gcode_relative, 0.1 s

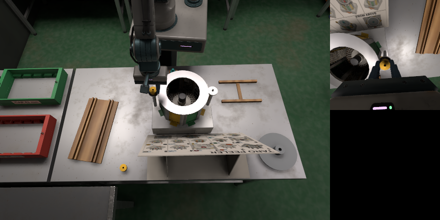R 440 19 201, 0 0 -100, 6 -100 0, 27. Base. Camera 826 124 848, -43 -7 -90, -11 99 -3

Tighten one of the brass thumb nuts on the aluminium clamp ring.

G91 G1 X0.0 Y0.0 Z0.0 A-0.1 B0.1 C-11.7 S16.9
